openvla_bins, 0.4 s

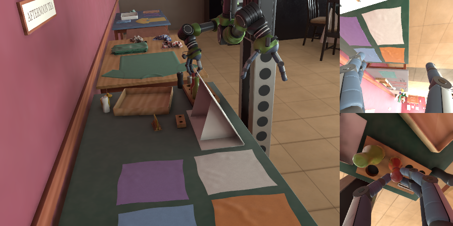R 139 -231 1837, 2 89 45, -67 -32 67, 16, tips 0 -18 145, 12 16 146, -12 15 146. L 346 -137 1175, -8 100 -2, 99 7 -10, 126, tips 0 75 145, 12 -74 147, -12 -74 147. Base. Camera 743, -7 -90 -42

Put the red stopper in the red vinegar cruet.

129 134 130 128 128 128 3 128 128 128 128 128 128 128 128 128 128 128 128 128 128 128 255 128 128 128 128 128 128 128 128 128 128 128 128
